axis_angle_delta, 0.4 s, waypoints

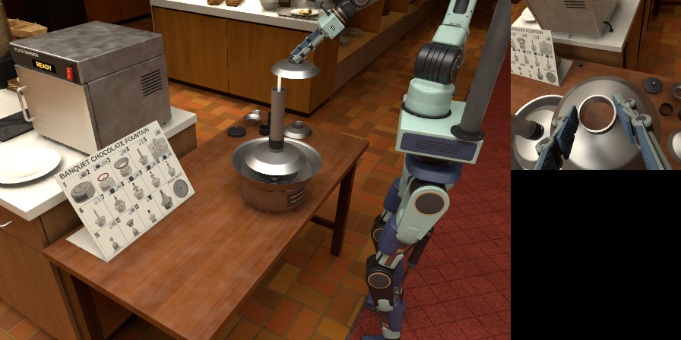R 486 -147 456, 66 23 -71, 34 -94 0, 52. Base. Camera 151 1313 923, 27 -80 -54, -95 -33 1

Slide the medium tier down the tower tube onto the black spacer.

position: 1.9 10.7 7.8; rotation: 0.01 -0.01 1.00 27.1; gripper: 3.8
base: 0.0 0.0 0.0
